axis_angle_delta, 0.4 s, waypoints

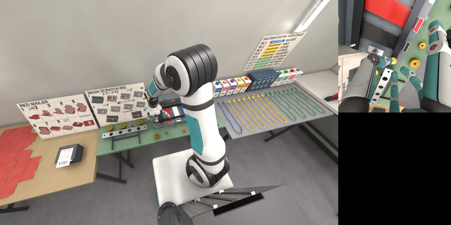R 489 153 121, 0 0 -100, -85 52 0, 28, tips 0 -22 146, 103 -33 137, 13 19 146, -13 17 145, -104 -34 136. Base. Head -14 54. Camera 13 170 837, 56 -15 -81, -25 -97 0

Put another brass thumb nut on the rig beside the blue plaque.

position: -0.3 -0.8 0.4; rotation: -0.01 0.01 -1.00 7.8; gripper: 2.9; thumb: 0.0 -0.1 0.1; index: 1.0 -0.3 -0.8; middle: 0.0 0.0 0.0; ring: 0.0 0.2 0.1; little: -0.8 -0.3 -0.7
base: -0.1 0.0 0.0
head: 0.4 0.0
